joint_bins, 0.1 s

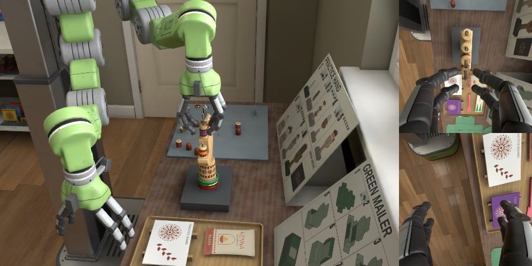R joints 72 -13 53 77 108 162 48, 201 -564 134, 0 1 -100, 98 -20 -1, 126, tips 18 -74 147, 18 74 147, -18 74 147, -18 -74 147. L joints -58 50 21 42 121 146 -1, 401 -308 249, 0 -1 -100, 100 0 0, 25, tips 18 20 146, 18 -21 146, -18 -20 146, -18 20 147. Torso joints 685. Base. Camera 533 -1164 771, -14 84 -53, 99 13 -5

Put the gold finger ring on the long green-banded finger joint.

128 128 128 128 128 128 128 255 128 128 128 128 128 128 128 128 128 128 128 128 128 129 138 122 120 138 119 50 128 128 128 128 128 128 128 128 128 128 128 128 128 128 128 128
